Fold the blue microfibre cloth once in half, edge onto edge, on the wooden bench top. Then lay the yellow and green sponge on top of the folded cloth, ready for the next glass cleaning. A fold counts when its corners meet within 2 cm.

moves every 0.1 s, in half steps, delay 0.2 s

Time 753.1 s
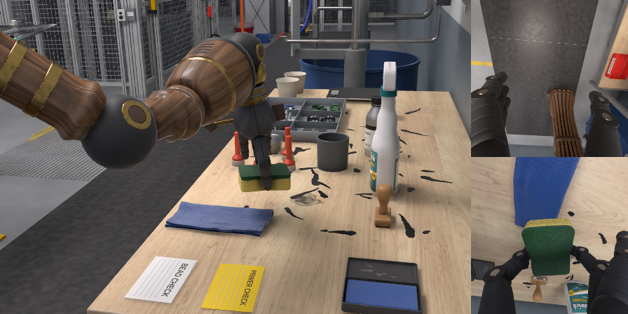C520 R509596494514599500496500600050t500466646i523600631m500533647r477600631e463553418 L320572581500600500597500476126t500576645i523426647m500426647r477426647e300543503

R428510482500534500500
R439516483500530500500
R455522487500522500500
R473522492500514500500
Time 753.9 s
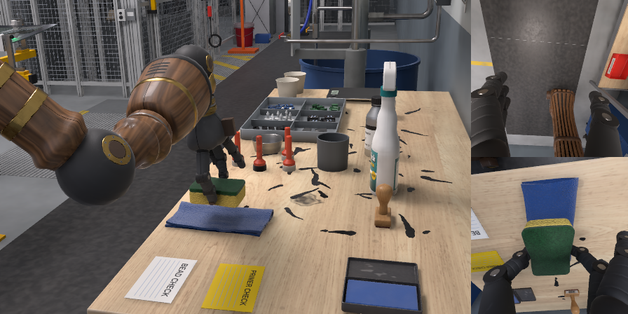C520 R491600489515599496527500596050t500466646i523600631m500533647r477600631e457560411 L320572581500600500597500476126t500576645i523426647m500426647r477426647e300543503

hold
R499500497 L499500497
R496500503 L498502499
R496502507
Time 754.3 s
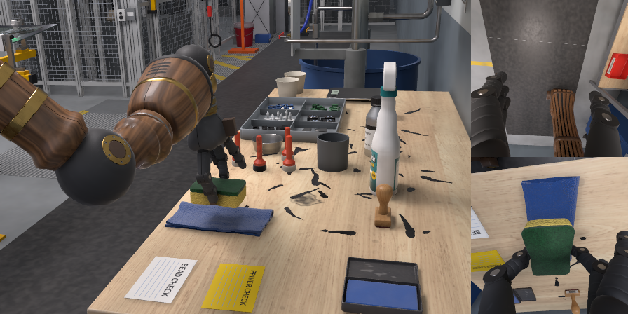C520 R491600488515599496527500596050t500466646i523600631m500533647r477600631e457560411 L320572581500600500597500475126t500576645i523426647m500426647r477426647e300543502

hold
L497502501
L498500499
R499504497
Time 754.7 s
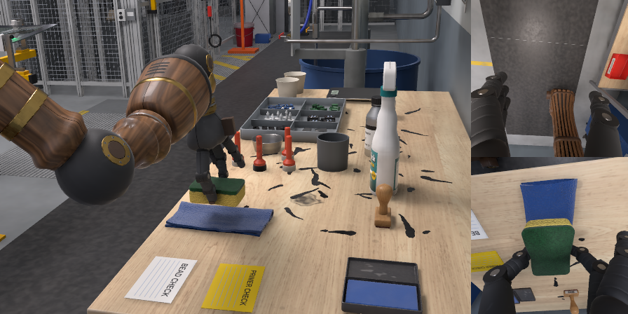C520 R490600490515599496526500596050t500466646i523600631m500533647r477600631e456561412 L320572581500600500597500476126t500576645i523426647m500426647r477426647e300543503

R500520496 L503500499
R502540496 L503502499
R501546498
R501540498
